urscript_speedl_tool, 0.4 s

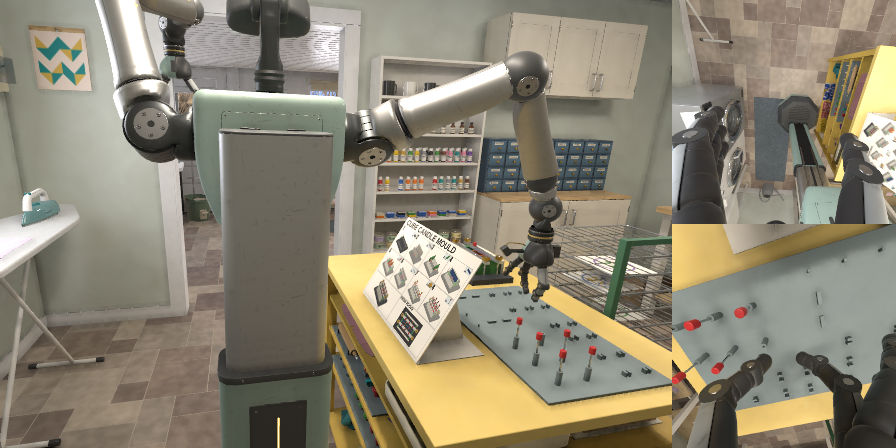R 539 447 995, 1 100 2, -5 -2 100, 27, tips 0 -23 145, 23 102 129, 0 22 147, -23 102 129. L -486 -5 1288, 0 100 0, 97 0 23, 126, tips 0 76 145, 23 -74 147, 0 -74 147, -23 -74 147. Base. Camera 1432, 1 26 96, 100 -3 0

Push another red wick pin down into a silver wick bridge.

speedl(in_tool([0.118, -0.105, 0.000, 0.02, 0.01, -0.92]), a=5) # right
rq_move(201) # right
set_thumb([0.000, 0.000, 0.000]) # right
set_index([0.000, 0.000, 0.000]) # right
set_middle([0.000, 0.000, 0.000]) # right
set_ring([0.000, 0.000, 0.000]) # right
speedl(in_tool([-0.001, -0.001, 0.000, 0.00, 0.00, 0.00]), a=5) # left
rq_move(0) # left
set_thumb([0.000, 0.000, 0.000]) # left
set_index([0.000, 0.000, 0.000]) # left
set_middle([0.000, 0.000, 0.000]) # left
set_ring([0.000, 0.000, 0.000]) # left
set_base([0.000, 0.000, 0.000])
